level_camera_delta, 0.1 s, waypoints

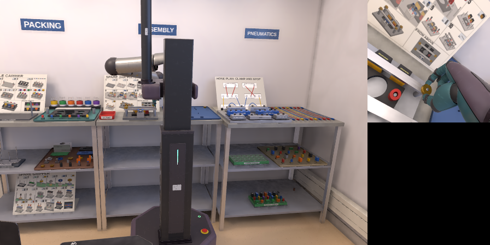R -202 387 1967, -1 100 0, -18 0 98, 6, tips 11 34 123, 17 67 125, 7 45 63, -10 43 56, -22 42 51. Base. Camera 472, 1 25 97, 100 -3 0

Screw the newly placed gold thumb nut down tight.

R503500499500523499494t510536481i505461480m500500500r500500500l501499501 B500500500
